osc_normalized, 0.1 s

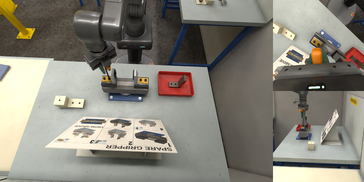R 519 -122 222, 0 0 -100, -65 76 0, 17. Camera 830 9 719, -39 1 -92, -1 100 2

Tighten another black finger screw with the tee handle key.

[0.000, 0.000, 0.025, 0.001, 0.002, 0.038, 1.00]
